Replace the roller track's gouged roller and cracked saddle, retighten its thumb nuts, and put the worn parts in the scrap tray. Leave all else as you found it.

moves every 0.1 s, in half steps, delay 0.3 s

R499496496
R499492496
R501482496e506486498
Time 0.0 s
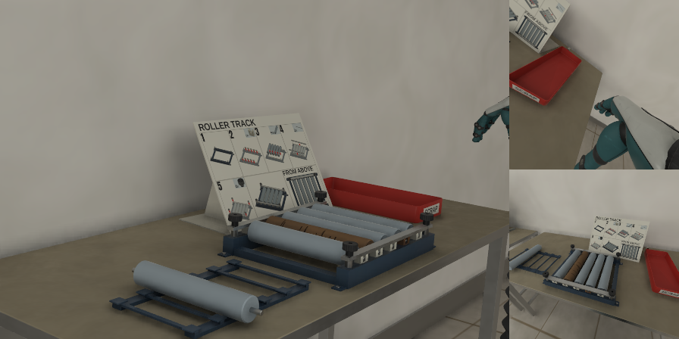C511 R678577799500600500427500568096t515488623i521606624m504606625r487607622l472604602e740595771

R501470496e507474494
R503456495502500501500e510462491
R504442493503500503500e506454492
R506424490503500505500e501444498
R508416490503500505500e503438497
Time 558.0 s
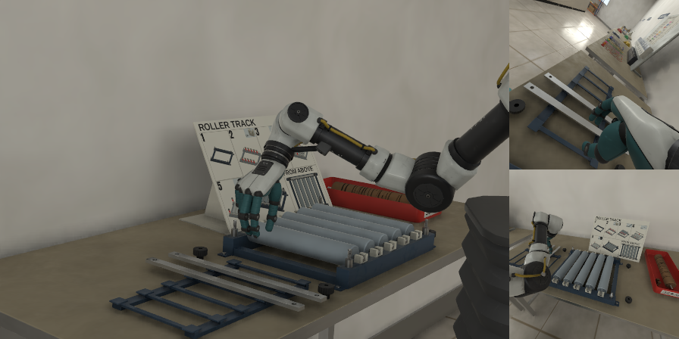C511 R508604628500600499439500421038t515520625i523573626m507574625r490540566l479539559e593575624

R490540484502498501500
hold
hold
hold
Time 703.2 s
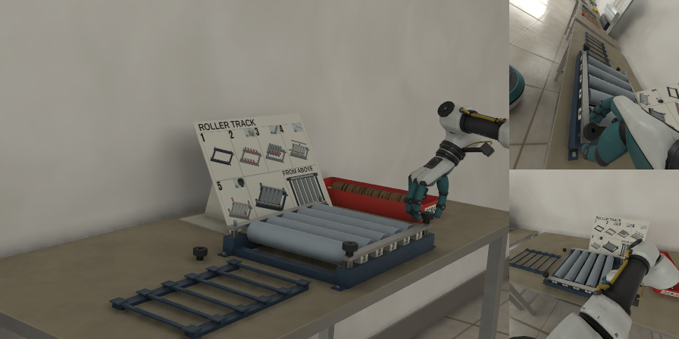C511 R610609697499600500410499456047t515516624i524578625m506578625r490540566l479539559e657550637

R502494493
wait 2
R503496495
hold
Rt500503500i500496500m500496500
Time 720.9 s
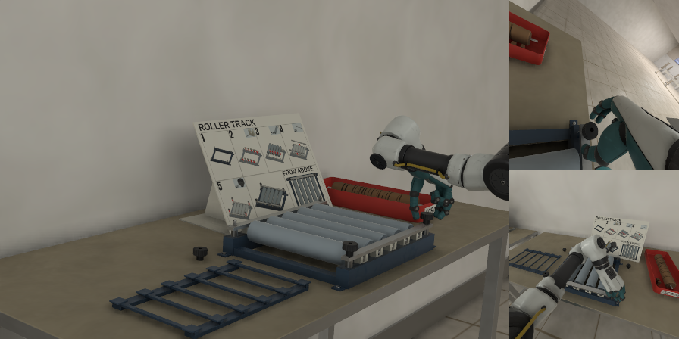C511 R610609697500600500591500541047t515516624i524578625m506577625r490541565l478540558e634567620

R501496498501416502500
R499496498501416502500
R499496498501418502500
R499496498500416500500
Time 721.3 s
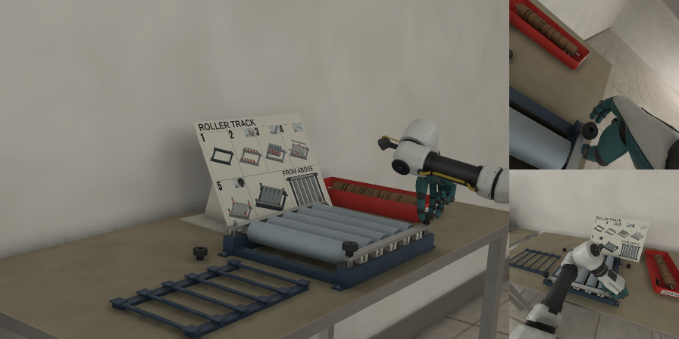C511 R610609697501600500558500581047t515516624i524578625m506577625r490540566l479539560e651574619

R501496498500416500500
R499496498501416502500
R499496498499418502500
R499496498499418502500
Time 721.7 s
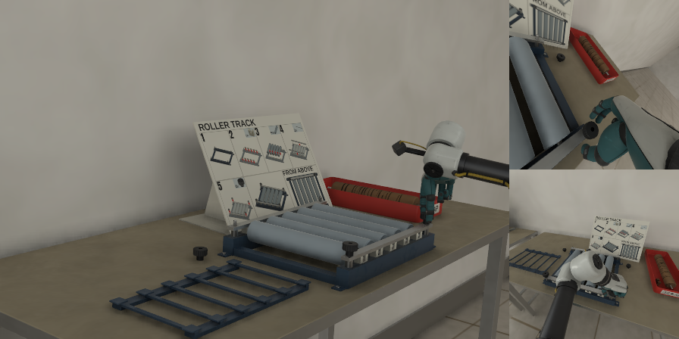C511 R610609697501600500507500600047t515516624i524578625m506577625r490540566l479539560e672570622

R500494500499418502500
R500494500499422502500
R501494502500428500500
R501496502500434500500
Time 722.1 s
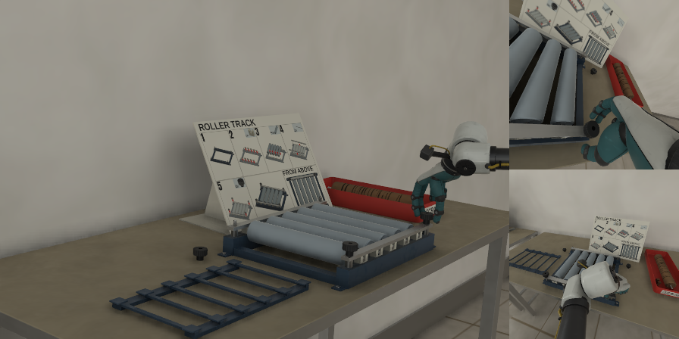C511 R610609697501600500453500588047t515516624i524578625m506577625r490540566l479539560e689554629

R501494502500438500500
R500494500501438502500
R502494499500436500500
R501496498500430500500
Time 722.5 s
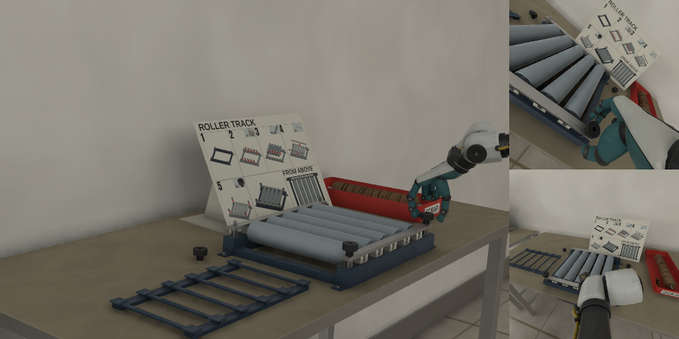C511 R610609697501600500417501556047t515516624i524578625m506577625r490540566l479539560e691542634

R499496496498426501500
R497496497500424500500
R497498497500426500500
R499498496500434500500
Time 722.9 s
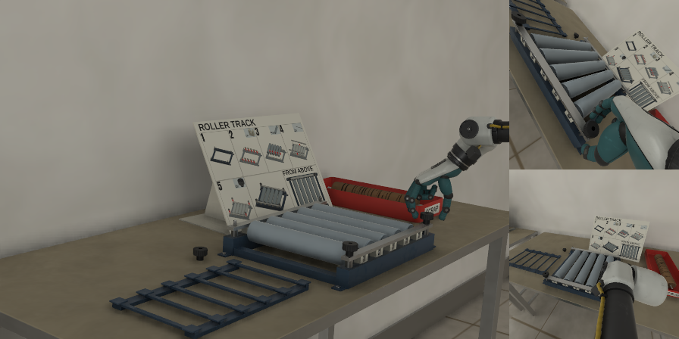C511 R611609697501600500401501517047t515516624i524578625m506577625r490540566l479539560e685545635

R500496494500448500500
R502496491500466500500
R502496493
hold
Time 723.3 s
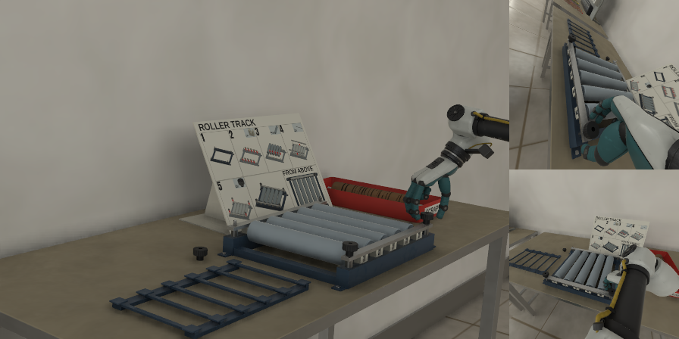C511 R610609698500600500404500471047t515516624i524578625m506577625r490540566l479539560e666551636

R503494495501500498500
hold
hold
R503496495t500505500i500495500m500495500
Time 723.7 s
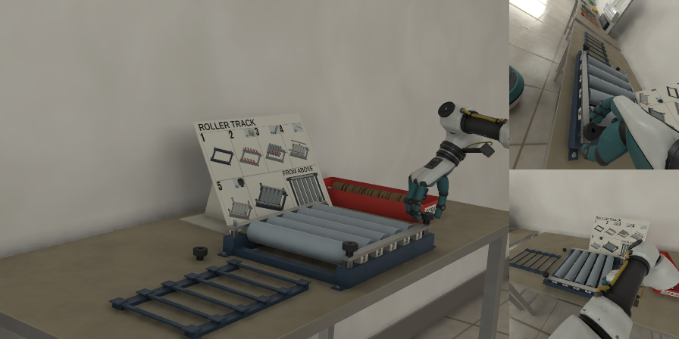C511 R610609697499600500410499456047t515516624i524578625m506577625r490540566l479539560e657550637

hold
Rt500505500i500495500m500495500
Rt500504500i500495500m500495500
Rt500504500i500496500m500495500
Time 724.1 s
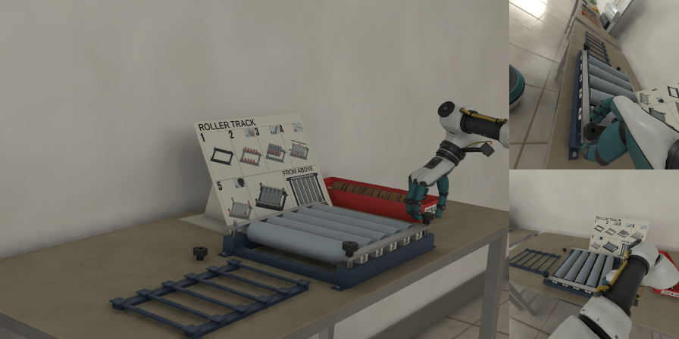C511 R610609697500600500410500456045t515517624i524577625m506576625r490540566l479539560e657550637

Rt500504500i500496500m500495500
Rt500504500i500495500m500495500
Rt500504500m501500500
Rt500504500i499500500m500501500
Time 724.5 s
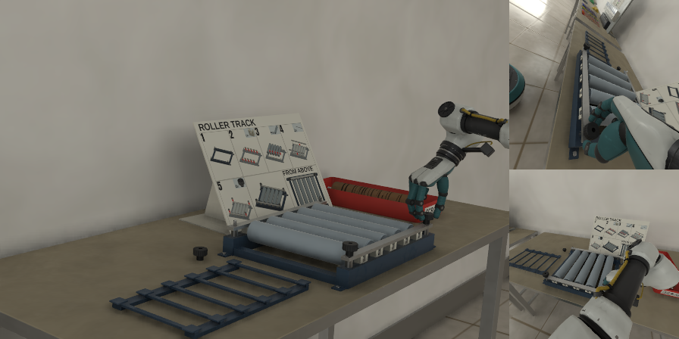C511 R610609697500600500410500456032t515522624i524570625m506569625r490540566l479539560e657550637

Rt500505499i500498499m500497499
Rt502520494i499490497m499488496r500500498l500500498
Rt504533486i498481494m499481492r500500497l500500497
Rt505538482i497479492m499478490
Rt505538482i497479492r500500497l501500497
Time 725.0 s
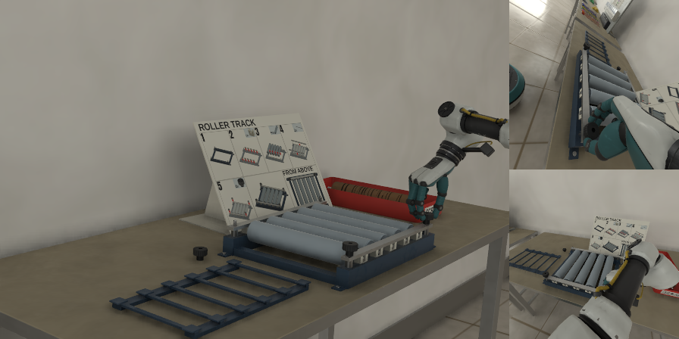C511 R610609697500600500410500456027t515526625i523568625m506569626r490540566l479539560e657550637

Rr500500497
Rl501501498
Rr500500497l500500498
hold
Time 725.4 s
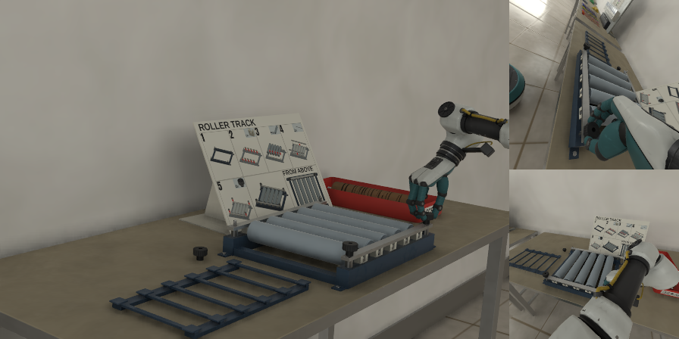C511 R610609697500600500410500456022t515529624i524566625m505566625r490540563l479539557e657550637

R501496496500510500500r500501497l500500498
R501494496500524500500
R503494495502542499500
R503494495502556499500t504537482r500501498l500501499
R503494495500564500500
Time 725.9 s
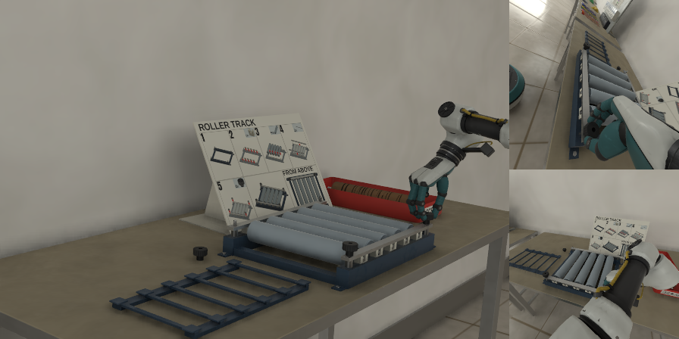C511 R610609697500600500409500458022t515529624i525565625m505566625r490540559l479539553e658550637

R503496495501566502500
R501496496501568502500r499501499l500501499
R501496498500568500500
R501496498500566500500
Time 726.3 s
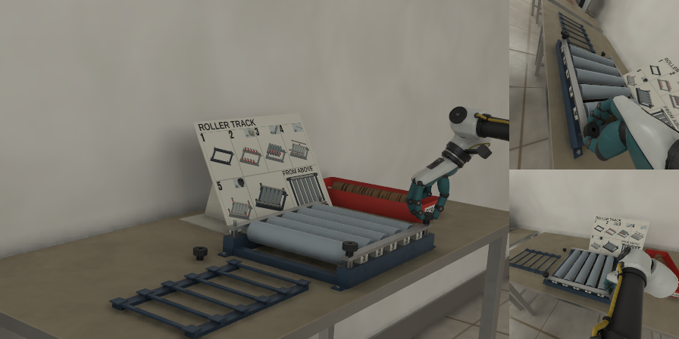C511 R610609697501600500401501489021t515529624i525565625m505566625r490541557l479540552e676550635

R501496498500566500500
R501494498502566499500
R501494498502564499500
R501496498502564499500
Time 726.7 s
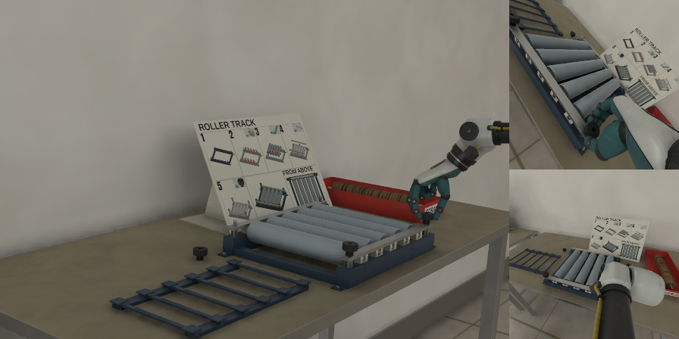C511 R610609697500600499405501532021t515529624i525565625m505566625r490542556l478541551e688543635

R501496498502568499500
R501496498502570499500
R503496497500570500500
R504496499500568500500
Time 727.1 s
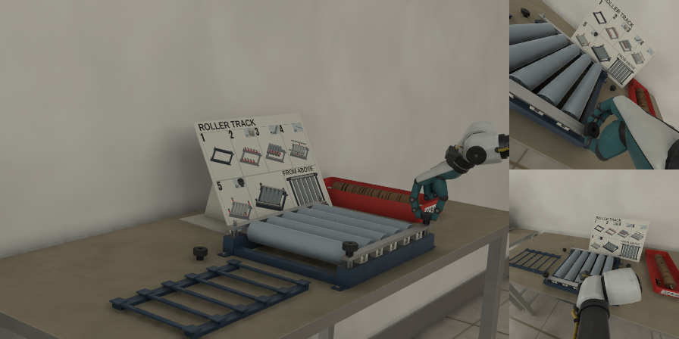C511 R610609697500600500426500568021t515529624i525565625m505566625r490542556l478541551e692544633

R504496499499568498500t504536483i495478492m501478490r500501500
R504496499501568498500
R503496497501568498500
R503496497499568498500m497479491
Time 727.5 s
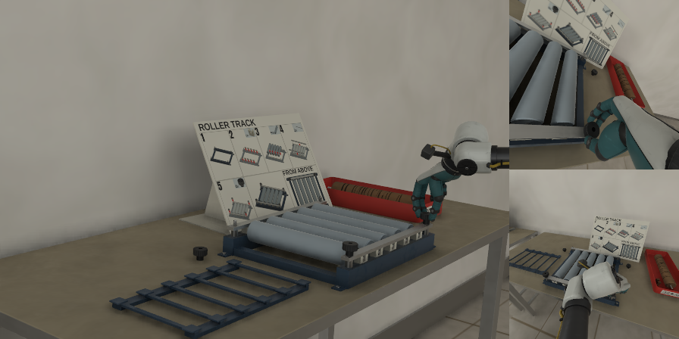C511 R610609697499600500463500593021t515530624i525565625m505566625r490542556l478541551e687557628

R503496497499570498500
R503496497499568498500
R505496497499568498500
R505496497499568498500
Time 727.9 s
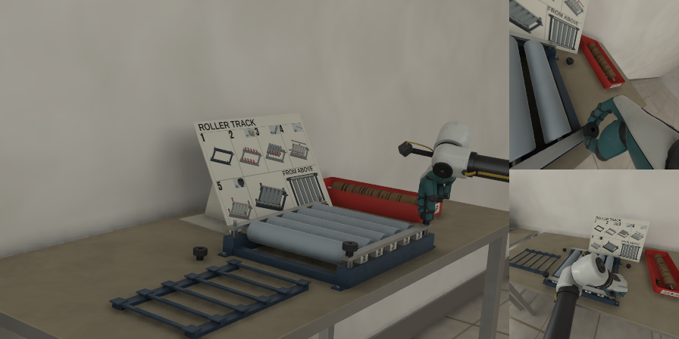C511 R610609697499600500506500600022t516529624i524566625m508566625r490543556l478541551e673570622

R505496497499568498500
R505496497499568498500
R505496497499568498500
R505496497499568498500
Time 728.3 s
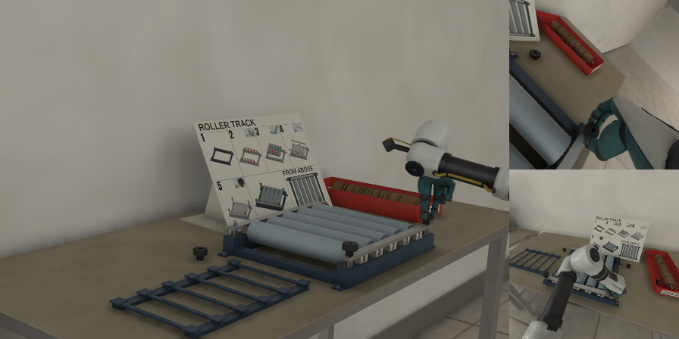C511 R610609697499600500548500588021t517529624i523566625m505565625r490543556l478541551e656574619

R505496495499568498500t501538482
R505496495499560498500
R505496495498548499500
R505496495498532499500
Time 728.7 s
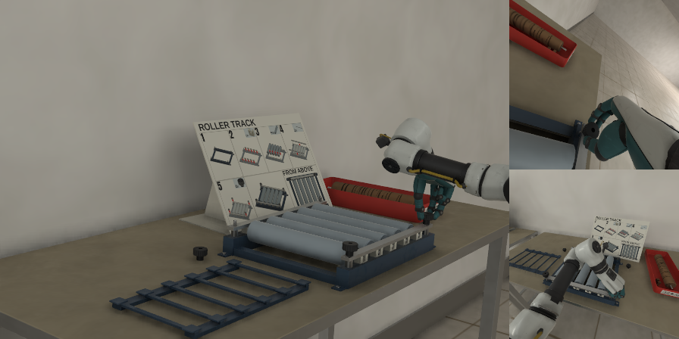C511 R610609697499600501581500559021t517528624i523565625m505564625r490543556l478541551e641571619

hold
hold
Rt500538482i498479492
hold
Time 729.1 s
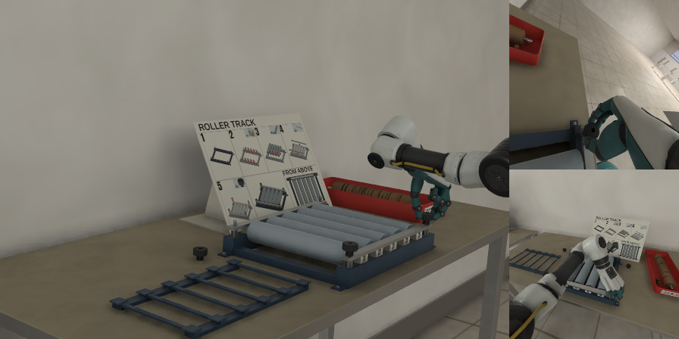C511 R610609697500600500596500529021t517528624i523565625m505564625r490543556l478541551e630563621

Rt499528489i498485495m501487494
Rt500508498i498496499m500496499
Rt500499500i499502500m500501500
Rt500497500i499504500m499503500
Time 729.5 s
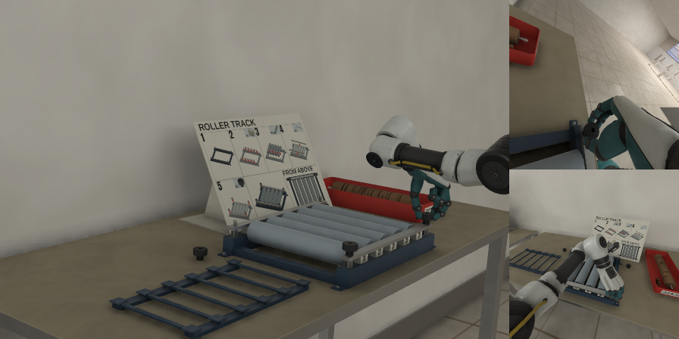C511 R610609697500600500596500527021t516528624i524565625m505564625r490543556l478541551e629563621

Rt500495500i499506500m500505500
Rt499488500i500514500m500513500r500500503l501498503
Rt498489500i501509500m501510500r500499504l500498505
Rt499494500i501504500r500498507l500499504
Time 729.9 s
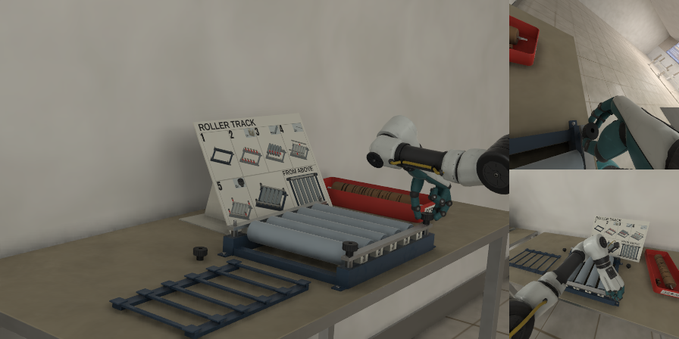C511 R610609697500600500596500527028t517524624i523568625m504567625r490543556l478541551e629563621

Rt499500500m501502500l500500502
Rr500500503l501500502
R501496496500496500500m501500500r500500502
R501496498500484500500r500500502l500500502
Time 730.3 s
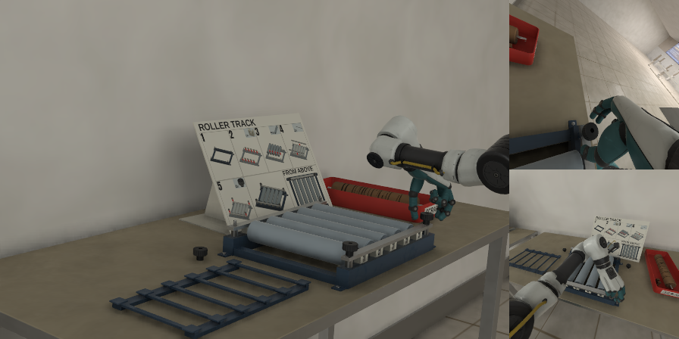C511 R610609697500600500596500527048t515514624i523578625m505577625r490541562l478540555e629563621

R503496497500466500500l500500502
R503496497500444500500r500499501
R503496495500428500500r500499501
R501496496501418502500l501500501
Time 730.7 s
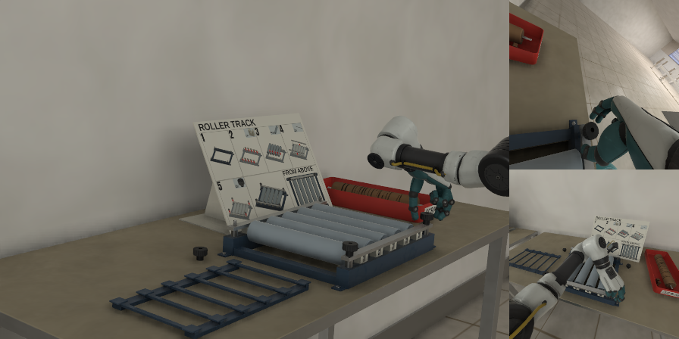C511 R610609697500600499594500533047t515515624i524577625m506578625r490541565l478539558e630564621

R501494498501416502500
R501496498501418502500l500500501
R501496498500418500500
R499496498500418500500
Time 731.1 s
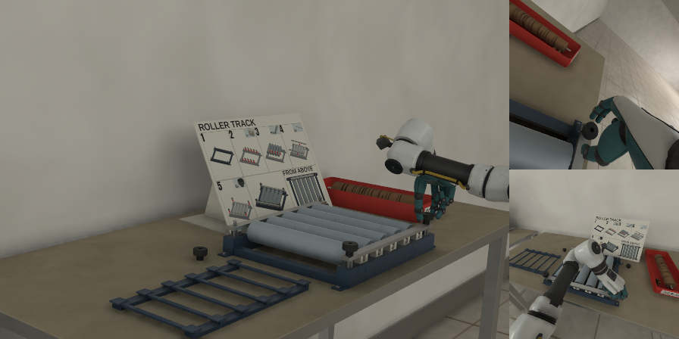C511 R610609697500600500568500573047t515515624i524577625m506578625r490540566l479539559e644572619

R499496498501416502500
R499496498501416502500
R501496498501416502500
R499496498501416502500
